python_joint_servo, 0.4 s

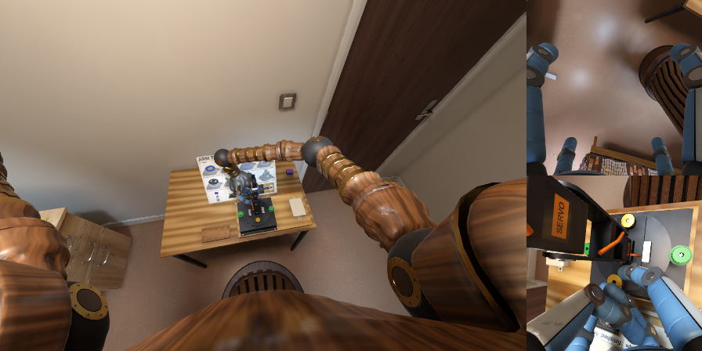R joints 7 63 -104 73 81 -102 24, 521 -14 134, -38 -42 -82, 54 62 -57, 0, tips 0 34 117, 20 1 183, 0 -6 151, -19 1 182. L joints 40 89 94 130 -87 -89 -9, 0 673 421, 0 -1 -100, 95 -32 1, 195, tips 0 110 179, 110 0 179, 0 -110 179, -110 0 179. Torso joints 516. Base. Camera 106 -6 988, 54 -7 -84, -13 -99 0
right.servo_j([0.130, 1.100, -1.810, 1.277, 1.409, -1.782, 0.412])
right.gripper.move(0.000)
right.move_thumb(0.000, 0.034, 0.117)
right.move_index(0.020, 0.001, 0.183)
right.move_middle(0.000, -0.006, 0.151)
right.move_ring(-0.019, 0.001, 0.182)
left.servo_j([0.705, 1.546, 1.632, 2.267, -1.516, -1.548, -0.159])
left.gripper.move(0.195)
left.move_thumb(0.000, 0.110, 0.179)
left.move_index(0.110, 0.000, 0.179)
left.move_middle(0.000, -0.110, 0.179)
left.move_ring(-0.110, 0.000, 0.179)
torso.move(0.516)
base.move(0.000, 0.000, 0.000)

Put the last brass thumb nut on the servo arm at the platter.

right.servo_j([0.120, 1.092, -1.813, 1.254, 1.404, -1.779, 0.398])
right.move_thumb(0.000, 0.034, 0.122)
right.move_index(0.011, 0.002, 0.178)
right.move_middle(0.000, -0.014, 0.145)
right.move_ring(-0.011, 0.000, 0.178)
left.servo_j([0.705, 1.546, 1.632, 2.268, -1.515, -1.548, -0.160])
